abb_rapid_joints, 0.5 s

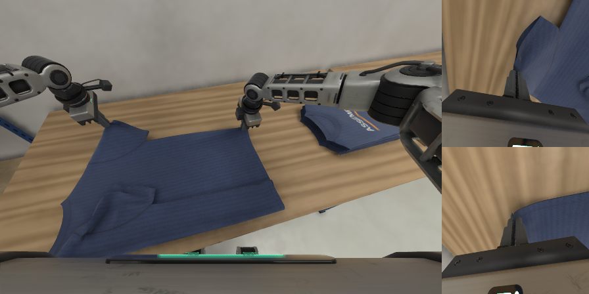R joints 81 22 -105 75 79 -63 -47, 543 -94 857, 19 5 -98, -95 -25 -19, 4. L joints 82 66 -94 86 80 -69 -46, 500 417 922, 19 6 -98, -91 -35 -20, 3. Torso joints 451. Base. Head 0 54. Camera 113 0 1314, 58 0 -81, 0 -100 0
T_ROB_R: MoveAbsJ [81.5,21.6,-104.7,74.7,78.5,-62.5,-46.8], vmax, fine, tool0;
T_ROB_R: g_MoveTo 4.5;
T_ROB_L: MoveAbsJ [82.4,65.8,-94.4,86.0,80.1,-69.4,-46.4], vmax, fine, tool0;
T_ROB_L: g_MoveTo 2.5;
Set_torso [450.8];
Set_base [0.0,0.0,0.0];
Set_head [0.0,54.4];

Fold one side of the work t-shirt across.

T_ROB_R: MoveAbsJ [84.4,28.7,-107.6,90.3,68.7,-58.9,-34.3], vmax, fine, tool0;
T_ROB_R: g_MoveTo 0.0;
T_ROB_L: MoveAbsJ [84.8,78.8,-92.6,108.9,72.7,-70.4,-37.9], vmax, fine, tool0;
T_ROB_L: g_MoveTo 5.6;
Set_torso [452.1];
Set_base [0.1,0.0,0.0];
